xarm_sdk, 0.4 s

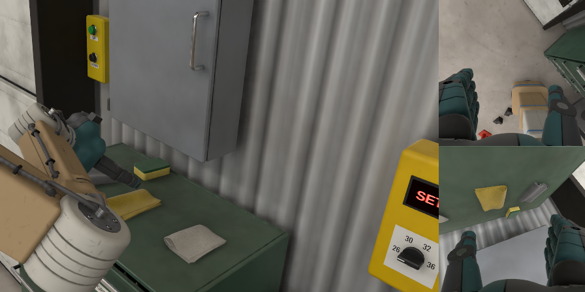R 475 -474 170, 78 -28 -55, 53 77 36, 156, tips 0 -96 181, 43 93 184, 14 93 184, -14 93 184, -43 93 184. L 655 241 -13, 0 0 -100, 0 -100 0, 156, tips 0 97 180, 43 -93 183, 14 -93 183, -14 -93 183, -43 -93 183. Camera -474 -667 634, 91 -8 -40, -4 -99 9
right.set_servo_cartesian([474.6, -474.5, 170.3, 146.9, 48.7, 119.2])
right.set_gripper_position(850)
right.move_thumb(0.0, -95.9, 180.6)
right.move_index(42.7, 93.0, 183.6)
right.move_middle(14.2, 93.0, 183.6)
right.move_ring(-14.2, 93.0, 183.6)
right.move_little(-42.7, 93.0, 183.6)
left.set_servo_cartesian([654.7, 241.2, -12.9, -179.9, 0.1, 0.1])
left.set_gripper_position(850)
left.move_thumb(0.0, 96.6, 180.2)
left.move_index(42.7, -93.4, 183.4)
left.move_middle(14.2, -93.4, 183.4)
left.move_ring(-14.2, -93.4, 183.4)
left.move_little(-42.7, -93.4, 183.4)

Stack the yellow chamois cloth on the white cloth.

right.set_servo_cartesian([441.3, -470.6, 129.0, 159.5, 42.8, 126.6])
right.move_thumb(0.0, -95.8, 180.6)
right.move_index(42.7, 92.8, 183.7)
right.move_middle(14.2, 92.8, 183.7)
right.move_ring(-14.2, 92.8, 183.7)
right.move_little(-42.7, 92.8, 183.7)
left.set_servo_cartesian([654.9, 241.5, -12.9, -180.0, 0.1, 0.1])
